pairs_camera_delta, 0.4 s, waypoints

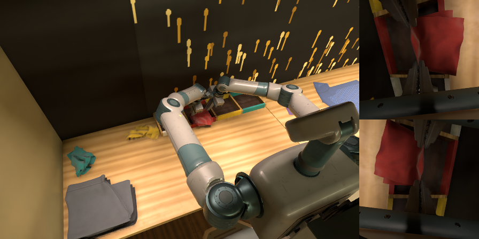R 183 -75 1462, -24 47 85, -32 -86 39, 2. L 86 -43 1443, -5 42 90, 32 87 -39, 3. Base. Camera 1097, -1 -68 -73

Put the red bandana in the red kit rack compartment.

R: position x=-10 y=-6 z=+33 rotation rx=+1.1 ry=-0.4 rz=+0.3 grip=-2 | L: position x=-9 y=-8 z=+33 rotation rx=+0.7 ry=-0.2 rz=+0.2 grip=-3 | base forward=+0 left=+0 turn_left=+0.0
